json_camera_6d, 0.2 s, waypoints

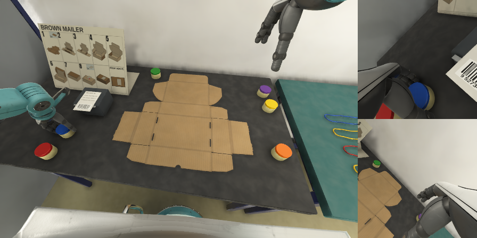R 205 -158 331, 0 59 81, 7 -81 59, 96, tips 15 -12 123, 21 106 124, 4 106 125. L -483 43 611, 21 60 77, 97 -1 -25, 73, tips 15 -3 124, 21 -91 125, 4 -90 125. Base. Head 4 54. Camera 1367, 0 -59 -81
{"right": {"position": [0.205, -0.158, 0.331], "rotation": [-0.998, -0.054, 0.038, 0.066, -0.808, 0.585], "gripper": 0.096, "thumb": [0.015, -0.012, 0.123], "index": [0.021, 0.106, 0.124], "middle": [0.004, 0.106, 0.125]}, "left": {"position": [-0.483, 0.043, 0.611], "rotation": [0.144, -0.802, 0.580, 0.967, -0.009, -0.253], "gripper": 0.073, "thumb": [0.015, -0.003, 0.124], "index": [0.021, -0.091, 0.125], "middle": [0.004, -0.090, 0.125]}, "base": [0.000, 0.000, 0.000], "head": [0.067, 0.945]}

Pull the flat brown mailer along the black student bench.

{"right": {"position": [0.205, -0.158, 0.331], "rotation": [-0.998, -0.054, 0.038, 0.066, -0.808, 0.585], "gripper": 0.096, "thumb": [0.015, -0.012, 0.123], "index": [0.021, 0.106, 0.124], "middle": [0.004, 0.106, 0.125]}, "left": {"position": [-0.483, 0.025, 0.586], "rotation": [0.144, -0.802, 0.580, 0.967, -0.009, -0.253], "gripper": 0.073, "thumb": [0.015, -0.003, 0.124], "index": [0.021, -0.090, 0.125], "middle": [0.004, -0.090, 0.125]}, "base": [0.000, 0.000, 0.000], "head": [0.067, 0.945]}
